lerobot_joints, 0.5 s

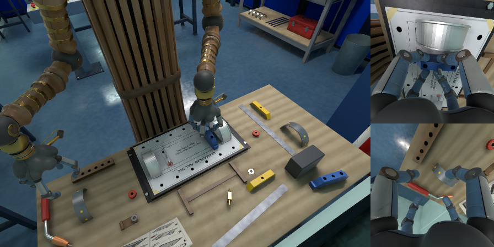R joints -17 -25 51 117 19 -100 -17, 297 -522 153, 0 0 -100, 98 -18 0, 95, tips 0 -57 179, 57 0 178, 1 58 178, -57 0 179. L joints -50 -24 13 113 4 -90 -91, 324 107 71, 1 2 -100, 64 76 2, 36, tips 0 29 177, 28 6 177, -3 -27 177, -25 -8 175. Torso joints 693. Base. Camera 839 -231 813, -60 28 -75, 48 87 -6
{"right_j1.pos": -17.5, "right_j2.pos": -24.7, "right_j3.pos": 50.8, "right_j4.pos": 116.7, "right_j5.pos": 19.2, "right_j6.pos": -100.0, "right_j7.pos": -16.9, "right_grip.pos": 48, "right_thumb_x.pos": 0.0, "right_thumb_y.pos": -56.7, "right_thumb_z.pos": 178.9, "right_index_x.pos": 56.9, "right_index_y.pos": 0.1, "right_index_z.pos": 178.4, "right_middle_x.pos": 0.5, "right_middle_y.pos": 57.7, "right_middle_z.pos": 178.4, "right_ring_x.pos": -57.3, "right_ring_y.pos": -0.5, "right_ring_z.pos": 178.8, "left_j1.pos": -50.4, "left_j2.pos": -23.8, "left_j3.pos": 12.6, "left_j4.pos": 113.2, "left_j5.pos": 3.6, "left_j6.pos": -90.0, "left_j7.pos": -91.4, "left_grip.pos": 18, "left_thumb_x.pos": 0.0, "left_thumb_y.pos": 29.0, "left_thumb_z.pos": 176.6, "left_index_x.pos": 27.5, "left_index_y.pos": 5.7, "left_index_z.pos": 177.1, "left_middle_x.pos": -3.5, "left_middle_y.pos": -26.7, "left_middle_z.pos": 176.8, "left_ring_x.pos": -24.5, "left_ring_y.pos": -7.9, "left_ring_z.pos": 175.5, "t1.pos": 693.4, "forward.pos": 0.0, "left.pos": 0.0, "turn_left.pos": 0.0}

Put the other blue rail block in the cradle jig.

{"right_j1.pos": -17.5, "right_j2.pos": -24.7, "right_j3.pos": 50.8, "right_j4.pos": 116.7, "right_j5.pos": 19.2, "right_j6.pos": -100.0, "right_j7.pos": -16.9, "right_grip.pos": 48, "right_thumb_x.pos": 0.0, "right_thumb_y.pos": -56.7, "right_thumb_z.pos": 178.9, "right_index_x.pos": 56.8, "right_index_y.pos": 0.2, "right_index_z.pos": 178.5, "right_middle_x.pos": 0.4, "right_middle_y.pos": 58.0, "right_middle_z.pos": 178.5, "right_ring_x.pos": -57.0, "right_ring_y.pos": -0.3, "right_ring_z.pos": 178.6, "left_j1.pos": -50.3, "left_j2.pos": -23.9, "left_j3.pos": 12.7, "left_j4.pos": 114.6, "left_j5.pos": 3.7, "left_j6.pos": -91.3, "left_j7.pos": -91.4, "left_grip.pos": 28, "left_thumb_x.pos": 0.0, "left_thumb_y.pos": 37.8, "left_thumb_z.pos": 177.9, "left_index_x.pos": 38.4, "left_index_y.pos": 0.2, "left_index_z.pos": 178.3, "left_middle_x.pos": -0.7, "left_middle_y.pos": -37.2, "left_middle_z.pos": 178.0, "left_ring_x.pos": -37.1, "left_ring_y.pos": -0.3, "left_ring_z.pos": 178.9, "t1.pos": 693.5, "forward.pos": 0.0, "left.pos": 0.0, "turn_left.pos": 0.0}
